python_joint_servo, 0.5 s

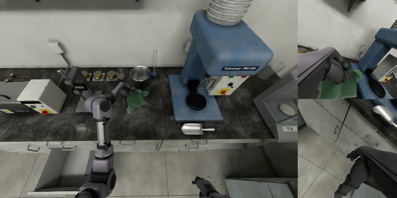R joints -46 0 131 0 -74 1, 130 -272 800, -43 0 -90, 90 -1 -43, 96, tips 15 -12 123, 26 105 124, 5 106 125, -16 106 122, -40 102 103. L joints 23 -5 104 38 -70 34, 618 73 1091, 12 -88 -45, -99 -11 -5, 0, tips 12 -35 124, 21 -49 125, 5 -50 126, -12 -43 56, -28 -40 51. Torso joints 515. Base. Head 0 57. Camera 230 0 1615, 54 0 -84, 0 -100 0
right.servo_j([-0.808, 0.006, 2.293, 0.001, -1.283, 0.009])
right.gripper.move(0.096)
right.move_thumb(0.015, -0.012, 0.123)
right.move_index(0.026, 0.105, 0.124)
right.move_middle(0.005, 0.106, 0.125)
right.move_ring(-0.016, 0.106, 0.122)
right.move_little(-0.040, 0.102, 0.103)
left.servo_j([0.397, -0.093, 1.823, 0.671, -1.223, 0.598])
left.gripper.move(0.000)
left.move_thumb(0.012, -0.035, 0.124)
left.move_index(0.021, -0.049, 0.125)
left.move_middle(0.005, -0.050, 0.126)
left.move_ring(-0.012, -0.043, 0.056)
left.move_little(-0.028, -0.040, 0.051)
torso.move(0.515)
base.move(0.000, 0.000, 0.000)
head.move(-0.001, 1.002)

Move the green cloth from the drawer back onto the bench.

right.servo_j([-0.803, 0.021, 2.294, 0.007, -1.286, 0.020])
left.servo_j([0.402, -0.100, 1.815, 0.666, -1.219, 0.596])
left.move_thumb(0.021, -0.080, 0.099)
left.move_index(0.019, -0.025, 0.112)
left.move_middle(0.005, -0.028, 0.111)
left.move_ring(-0.012, -0.042, 0.056)
left.move_little(-0.027, -0.040, 0.051)
base.move(-0.071, 0.069, 0.006)
head.move(0.001, 1.002)
